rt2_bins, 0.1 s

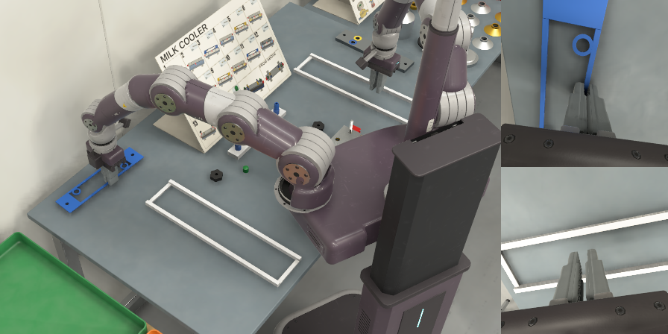R 419 -278 62, 0 0 -100, 91 42 0, 11. L 477 521 20, 0 0 -100, -93 -37 0, 5. Base. Camera -832 794 1445, 60 -32 -73, -46 -89 0

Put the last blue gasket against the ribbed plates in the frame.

0 128 128 128 128 128 128 226 128 128 137 128 128 128 243 128 128 128
